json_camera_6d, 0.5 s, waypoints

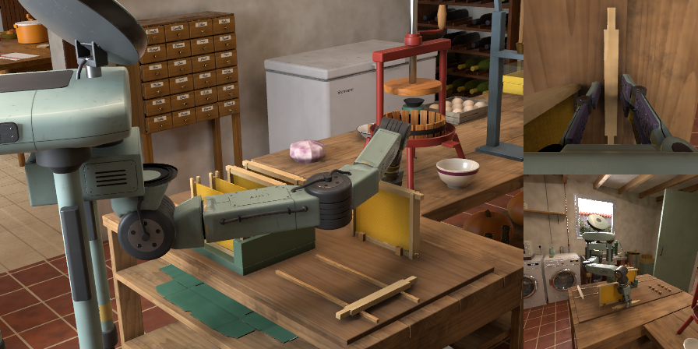R 285 114 1931, -11 86 49, 78 -23 58, 33. Base. Camera 1583, -5 -95 -31
{"arm": {"position": [0.285, 0.114, 1.931], "rotation": [-0.612, -0.452, 0.648, 0.782, -0.230, 0.579], "gripper": 0.033}, "base": [0.000, 0.000, 0.000]}

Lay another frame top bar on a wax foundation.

{"arm": {"position": [0.286, 0.116, 1.931], "rotation": [-0.611, -0.457, 0.646, 0.783, -0.227, 0.579], "gripper": 0.000}, "base": [0.000, 0.000, 0.000]}
